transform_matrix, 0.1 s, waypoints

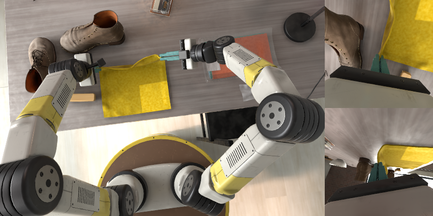R 612 -86 85, 22 79 -58, -94 1 -35, 3. L 599 191 85, 34 -9 -94, -94 1 -34, 3. Camera 302 -43 942, 11 -1 -99, -13 -99 0
right matrix: 0.272 -0.937 0.220 0.612 -0.617 0.005 0.787 -0.086 -0.739 -0.350 -0.576 0.085; gripper: 0.003
left matrix: -0.043 -0.941 0.336 0.599 -0.996 0.013 -0.090 0.191 0.081 -0.339 -0.937 0.085; gripper: 0.003

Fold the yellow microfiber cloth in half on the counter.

right matrix: 0.314 -0.914 0.258 0.654 -0.620 0.009 0.785 -0.087 -0.719 -0.406 -0.564 0.052; gripper: 0.005
left matrix: -0.041 -0.943 0.332 0.640 -0.996 0.011 -0.092 0.191 0.083 -0.334 -0.939 0.054; gripper: 0.000
